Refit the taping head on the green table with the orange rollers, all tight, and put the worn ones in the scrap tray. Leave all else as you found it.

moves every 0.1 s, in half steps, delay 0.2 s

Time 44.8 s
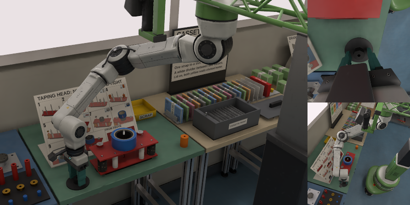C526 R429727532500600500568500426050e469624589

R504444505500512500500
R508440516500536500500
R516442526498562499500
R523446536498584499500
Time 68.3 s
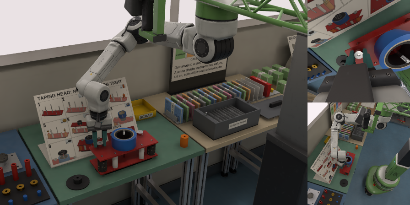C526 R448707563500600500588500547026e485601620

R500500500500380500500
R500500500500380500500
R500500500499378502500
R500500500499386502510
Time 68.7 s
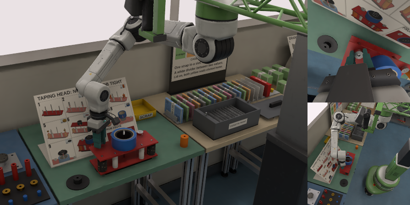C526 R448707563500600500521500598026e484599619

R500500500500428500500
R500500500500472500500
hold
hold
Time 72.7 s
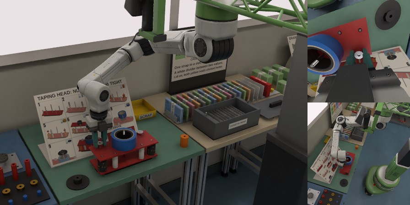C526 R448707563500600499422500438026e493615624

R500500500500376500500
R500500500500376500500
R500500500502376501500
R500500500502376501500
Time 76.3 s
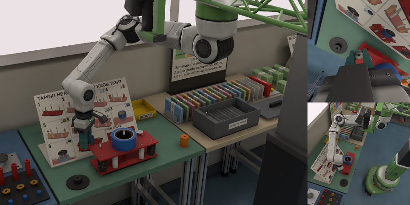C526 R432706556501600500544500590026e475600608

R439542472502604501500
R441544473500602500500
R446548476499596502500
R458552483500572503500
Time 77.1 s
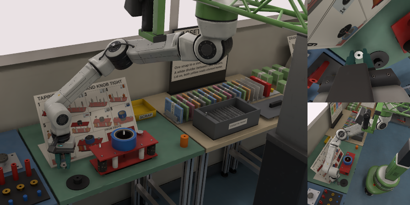C526 R413726548500600500600500498026e468620589

R500510500502500501514
hold
hold
hold
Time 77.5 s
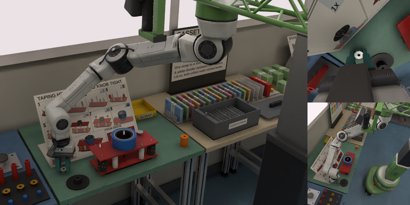C526 R413729547499600500600501497026e468622587

hold
hold
hold
hold
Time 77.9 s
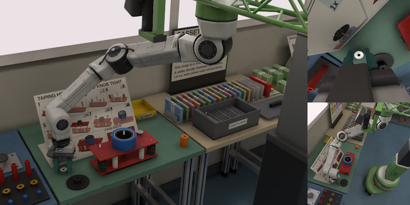C526 R413729548499600500600501497040e468622587

R500486500501498498500
R500470500
R500450500
R505436503498506499500
R521434512498522499500
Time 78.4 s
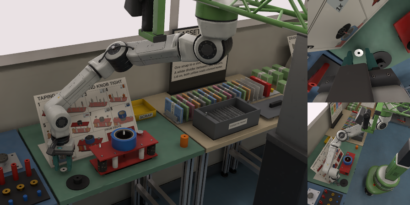C526 R413723548500600500600500498040e467618589

R540440523500544500500
R565444536500570500500
R584446545501592498500
R595448553501602498500e541420571
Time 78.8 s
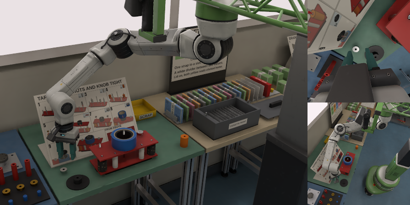C526 R421710552500600500595500469040e470606600

R596450551500604500500
R598450552498604499500
R598452552500604497500
R598452552500604497500e570448564
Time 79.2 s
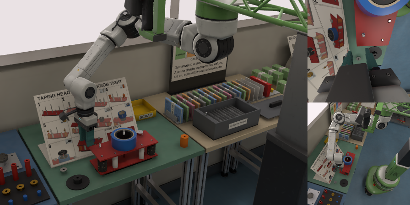C526 R440700563499600500549500413040e480590614

R596452551501604498500e580458567
R595450553501606498500
R596450551500606500500e596462558
R598452552500604500500e612472563
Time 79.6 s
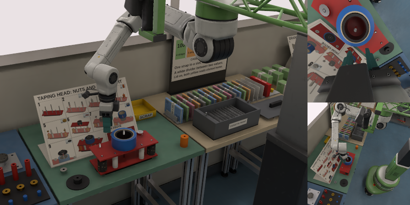C526 R460689574500600500476500403040e496579627

R595458553501604498500
R587470547500596497500
R576486542498582499500e604502537
R555510529500558500500e578532531
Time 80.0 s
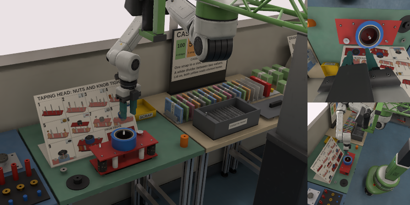C526 R480681584500600500417500444040e518573638

R531532515501534498500
R511562505501516498500
R503588502
R502596501
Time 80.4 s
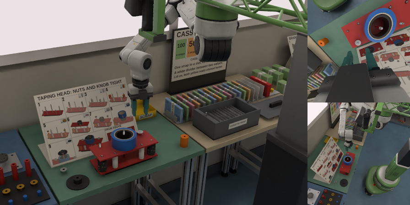C526 R488687588500600500404500471040e528581643

R500586500
R500562500
R500538500500500500460
R500520500
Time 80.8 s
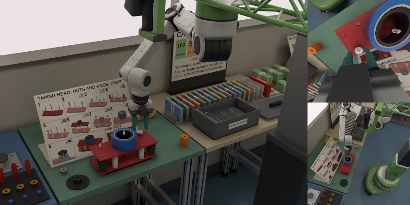C526 R488705588501600500404500471040e525596643

R500510500
hold
hold
hold
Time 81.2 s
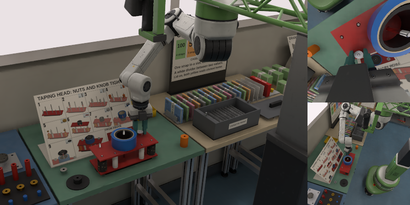C526 R488708589501600500404501471026e525599643

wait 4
R500500500500454500500e472472495
R500500500500406500500
R500500500500386500500
R500500500499386502500e460464484
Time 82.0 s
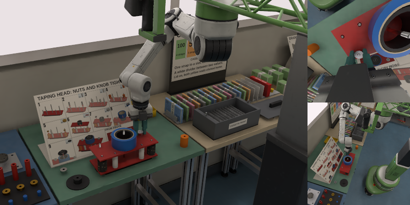C526 R488708589501600500412501452026e520594641

R500500500499386502500e478482489
R500500500500384500500e494494498
R502500501500384500500e503500502
R502500501499384502500e508504503
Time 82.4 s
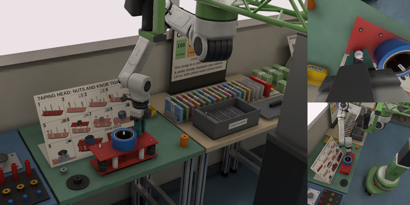C526 R488708588501600500476500403026e514590639

R502500501500386500500e503498502
R502500501500386500500e498498499
R502500501500386500500e496492499
R500500503500384500500e494490498
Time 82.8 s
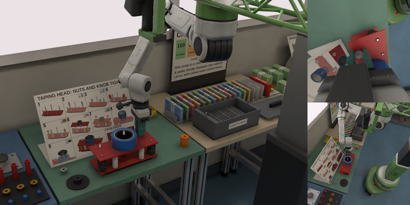C526 R488708588500600500556500417026e514589639

R500500503500384500500e500498500
R500500503500384500500e508504503
R500500503500386500500e503498502
R499500504500386500500e498496499
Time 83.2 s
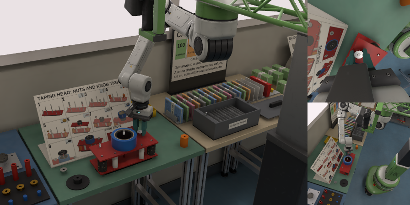C526 R488708588500600500599500486026e514589639

R498500503500386500500e502498501
R498500503500386500500e502500501
R498500503500384500500e500500500
R498500503500384500500e498498499
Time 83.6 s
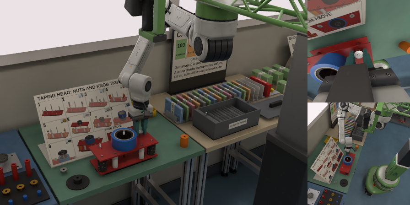C526 R488708588500600500577500563026e513589639

R498500503500386500500e500500500
R498500503500386500500e503500502
R497500500499384502500
R497500500499392502510
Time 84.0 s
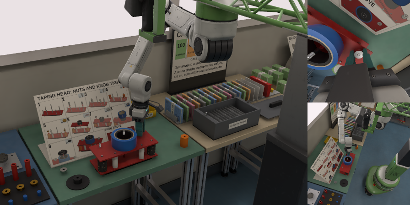C526 R488708588501600500505500600026e513588639

R497500500500430500500
hold
hold
hold
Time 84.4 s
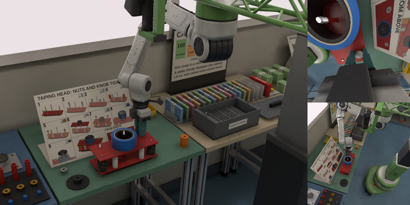C526 R488708588501600500446500584028e507584635

hold
R500498500499508502500
R500498500500548500500e541532522
R501500498500592500500
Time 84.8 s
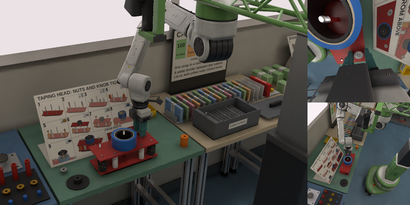C526 R488708588501600500447500585036e508584636

R503500500500616500500
R500498500502620501500
R500500500500620500500e560558518
R500500500500620500500
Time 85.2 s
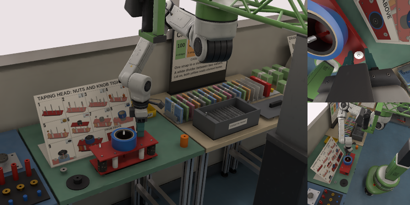C526 R488708588500600500509500600036e520594641

R500500500500622500500
R498500499502622501500
R500500500502620501500
R500500500500620500500e554562497
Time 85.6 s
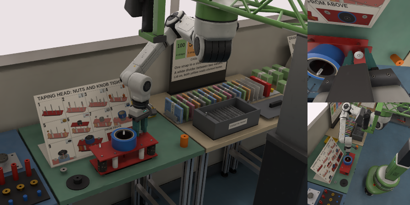C526 R488708588500600500582500557036e532606644

R500500500500620500500
R500500500500620500500
R500500500500620500500e549566486
R500498500500622500500
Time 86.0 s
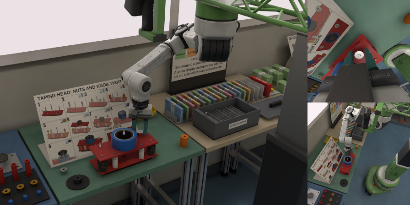C526 R488708589500600500597500474036e542619643

R500500500503622500500e546570476
R500500500503620500500
R500500500500620500500
R500500500500620500500e541572460
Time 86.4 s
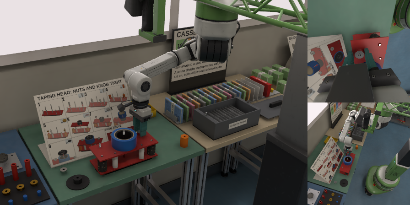C526 R488708588501600500542500409036e552633638

R501500498502620501500
R500500497502620501500
R500498500501620498500e531572443
R500500500501620498500
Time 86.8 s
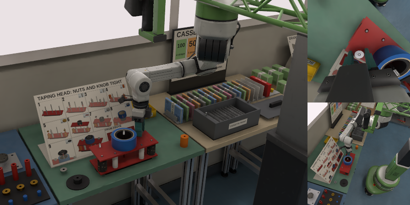C526 R488708588500600500457500410036e560647629

R500500500500620500500
R500500500500612500464e519566432
R500500500501572498500
R500500500501528498500
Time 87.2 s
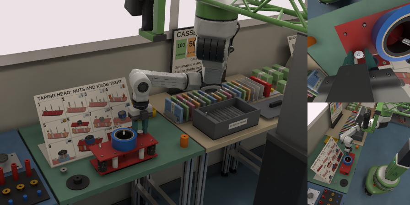C526 R488708589500600499403500474036e566662615

hold
hold
hold
R498500499500492503500
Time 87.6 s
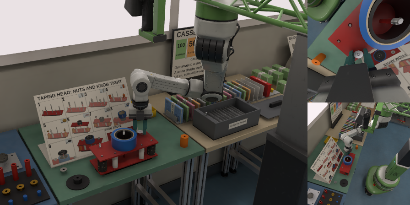C526 R488708589501600500400501496026e566664613

R498500499500452503500
R498500499500406500500e486446558
R498500499500384500500
R501500498500380500500e474430565
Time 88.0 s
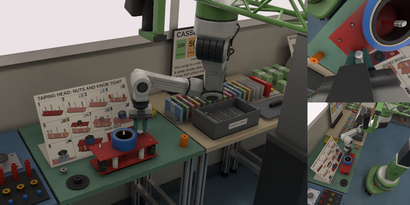C526 R488708589500600500404500473026e564658619

R501500498500380500500
R501500498500378500500e467428553
R501500498500378500500
R502500501500380500500e463428542
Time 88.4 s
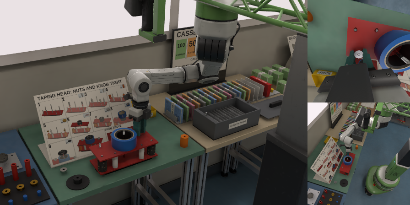C526 R488708588500600500458500409026e558643632

R502500501500380500500
R502500501500380500500e459432530
R502500501500380500500
R502500504500380500500e456434520
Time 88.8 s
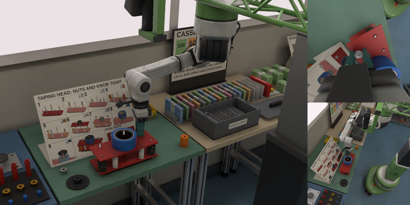C526 R488708588500600500543500410026e549629640

R502500504501378498500
R501500506501378498500
R499500504501380498500e448440507
R499500504502380501500
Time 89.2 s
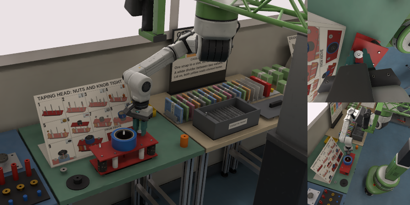C526 R488708588500600499597500475026e539615643

R499500504502380501500
R498500506502380501500
R497500505502380501500e447446492
R497500505502378501500
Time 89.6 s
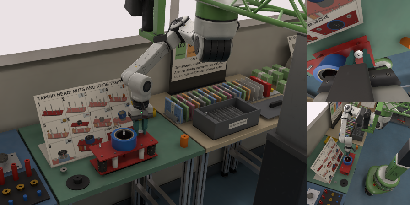C526 R489707588501600499582500558026e528602644

R495500504502378501500
R496500502500378503500
R496500502499380502500
R496500502499388502510
